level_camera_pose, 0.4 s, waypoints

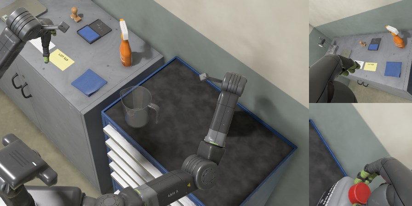R 287 1264 949, 0 100 2, 32 -2 95, 30, tips 9 24 123, 24 68 125, 7 70 125, -10 42 56, -22 42 51. L -327 999 937, 0 100 0, -1 0 -100, 96, tips 15 12 123, 21 -106 124, 4 -106 125, -13 -107 122, -28 -104 102. Camera 1480, 1 81 58, 100 -1 0
R572816487500600502532498595030t500500500i500500500m500500500r500500500l500500500 L418750484500600500499500400096t500500500i500500500m500500500r500500500l500500500

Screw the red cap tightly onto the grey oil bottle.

R572819487500600500549500587015t510537485i497479493m499481493l501499501 L419750485
